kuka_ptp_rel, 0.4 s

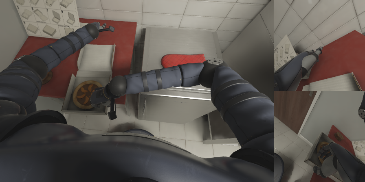R joints 64 -3 -105 99 54 -45 12, 258 210 938, 0 0 -100, -15 99 0, 33, tips 15 23 125, 21 71 125, 4 71 125, -13 72 122, -27 74 109. L joints 49 39 -60 65 13 -48 68, 712 372 934, 24 10 -97, -89 -38 -26, 0, tips 64 -96 80, 23 -80 105, 5 -84 111, -13 -79 106, -31 -69 91. Torso joints 837. Base. Head 11 66. Camera 109 12 1525, 40 7 -91, 18 -98 0

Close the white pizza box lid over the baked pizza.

R: PTP_REL {A1 -1.09, A2 0.04, A3 0.31, A4 -0.90, A5 -0.15, A6 -0.06, A7 -1.18}
R: GRIP(32.9)
R: SET_index({index_x -0.1, index_y -1.6, index_z 0.5})
R: SET_middle({middle_x 0.0, middle_y -1.3, middle_z -0.2})
R: SET_ring({ring_x 0.0, ring_y -1.0, ring_z 0.0})
R: SET_little({little_x 0.0, little_y -0.9, little_z 0.0})
L: PTP_REL {A1 -0.14, A2 -0.58, A3 -0.08, A4 -1.32, A5 -0.34, A6 0.92, A7 0.16}
SET_torso({t1 -1.3})
